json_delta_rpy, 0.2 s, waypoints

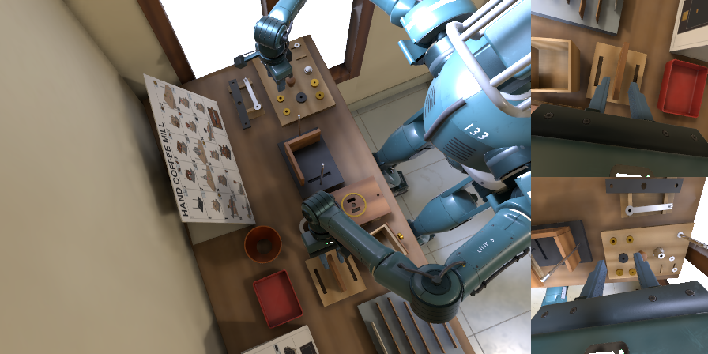R 410 -335 193, 0 0 -100, 14 -99 0, 44. L 459 161 107, 0 50 -87, 100 0 0, 31. Base. Camera 576 260 1241, -3 -31 -95, -93 37 -9

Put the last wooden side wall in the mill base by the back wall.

{"left": {"position": {"x": 0.0, "y": 0.0, "z": -12.0}, "grip": 0.34}, "base": {"forward": -0.2, "left": -0.2, "turn_left": 0.0}}
